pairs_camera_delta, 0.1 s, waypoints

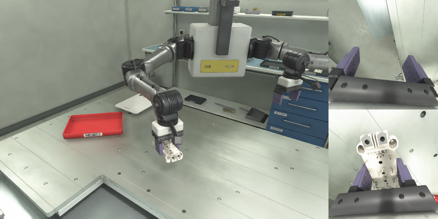R 11 132 797, 0 89 45, -89 20 -40, 52. L 535 -45 1002, 0 89 46, -90 20 -39, 94. Base. Camera 576, 0 -89 -46

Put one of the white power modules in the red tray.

R: position x=+0 y=-2 z=-1 rotation rx=+0.1 ry=-0.4 rz=-0.4 grip=-16 | L: position x=+0 y=+0 z=-1 rotation rx=+0.0 ry=+0.4 rz=+0.1 | base forward=+0 left=-1 turn_left=+0.0
